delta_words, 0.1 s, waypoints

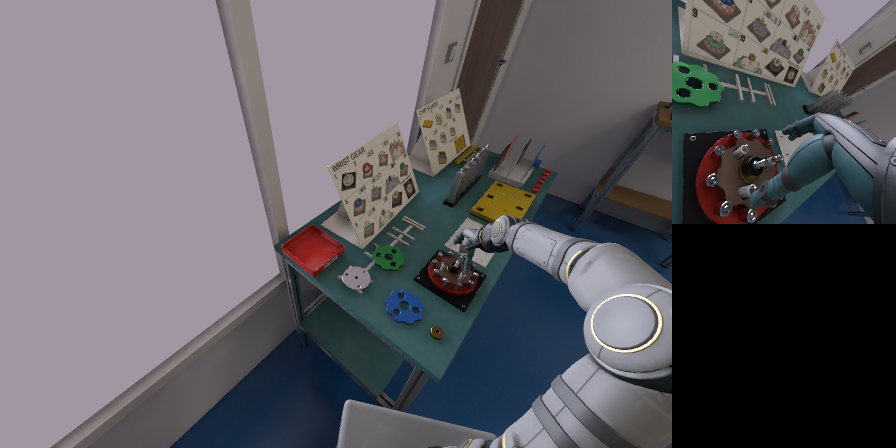R 350 565 483, 0 100 0, 9 0 100, 81, tips 13 -9 104, 20 87 105, 5 89 106. Base. Camera 1483, 0 68 73, 100 0 0

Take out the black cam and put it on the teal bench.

R left 2 down 13 close 23t500515501i500488501m500486499 B500501500
